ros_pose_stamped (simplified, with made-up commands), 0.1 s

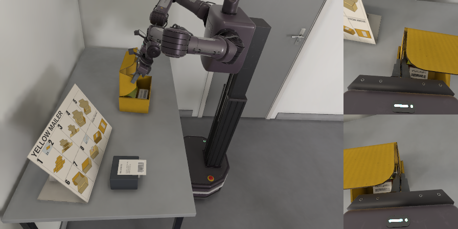R 498 -115 208, 46 -2 -89, -5 -100 0, 3. L 500 113 209, 46 2 -89, 5 -100 0, 2. Base. Camera 382 1131 855, -8 -76 -64, -99 2 11
right_pose: {position: {x: 0.4983, y: -0.1152, z: 0.2083}, orientation: {x: 0.972, y: -0.024, z: 0.234, w: 0.005}}
right_gripper: {position: 0.0025}
left_pose: {position: {x: 0.5003, y: 0.1133, z: 0.2093}, orientation: {x: -0.971, y: -0.024, z: -0.237, w: 0.004}}
left_gripper: {position: 0.0025}
base: {forward: 0.0000, left: 0.0000, turn_left: 0.000}

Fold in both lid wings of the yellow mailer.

right_pose: {position: {x: 0.4792, y: -0.1126, z: 0.1934}, orientation: {x: 0.961, y: -0.041, z: 0.273, w: 0.002}}
right_gripper: {position: 0.0040}
left_pose: {position: {x: 0.4810, y: 0.1121, z: 0.1938}, orientation: {x: -0.960, y: -0.038, z: -0.276, w: 0.001}}
left_gripper: {position: 0.0040}
